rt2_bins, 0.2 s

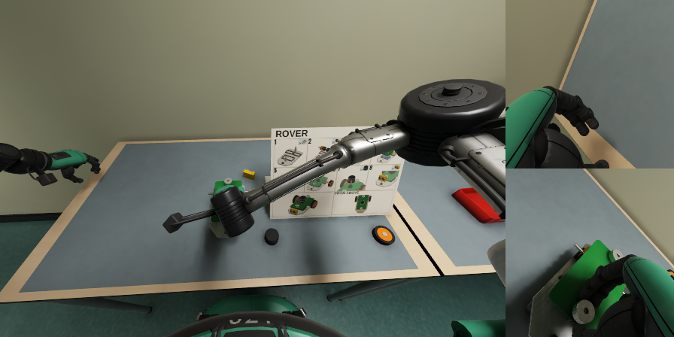R 352 63 898, -1 -1 -100, 97 23 -1, 27, tips 15 26 124, 24 67 125, 6 68 125, -10 41 62, -22 40 55. L 540 593 870, 13 26 -96, -90 44 0, 37, tips 15 -21 124, 23 -72 125, 7 -72 125, -10 -40 66, -22 -39 59. Base. Head -2 42. Camera 118 -2 1342, 68 -2 -73, -3 -100 0

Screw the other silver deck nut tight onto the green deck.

0 128 127 128 128 127 213 182 128 128 128 128 129 128 128 128 128 128 128 128 128 128 129 128 128 128 128 128 128 157 128 128 128 128 128 128 128 128 128 128 128 128 128 128 128 128 128 128 128 128
